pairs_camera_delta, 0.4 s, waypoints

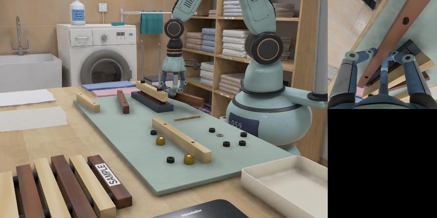R 38 -58 1295, -1 96 28, -79 16 -59, 14, tips 0 -22 146, 6 10 141, -5 10 141. Base. Camera 363, 1 -96 -28

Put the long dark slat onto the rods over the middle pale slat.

position x=-1 y=-92 z=-26 rotation rx=+0.0 ry=+0.3 rz=-0.1 grip=-14 thumb thumb_x=+0 thumb_y=+21 thumb_z=-9 index index_x=-8 index_y=-12 index_z=-7 middle middle_x=+8 middle_y=-12 middle_z=-7
